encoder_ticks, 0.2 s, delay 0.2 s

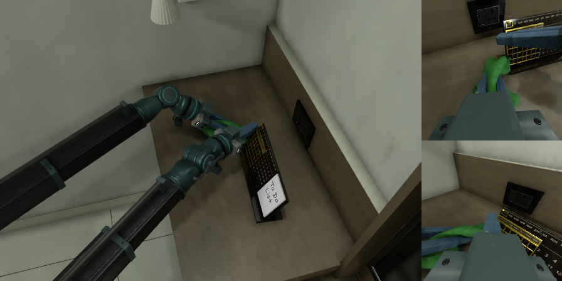R joints 7 148 148 -17 -19 17, 963 -303 871, 92 -21 -32, -22 -98 0, 0. L joints -16 224 233 48 -56 -63, 965 -238 816, 37 -75 -55, -89 -45 1, 16. Torso joints 460. Camera 309 -543 1706, 52 31 -80, 50 -86 0
2126,148,148,1858,1827,2245,0,1871,224,233,2598,1407,1331,16,460

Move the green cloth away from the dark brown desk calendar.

2127,148,148,1852,1825,2250,0,1876,224,234,2597,1407,1329,9,460
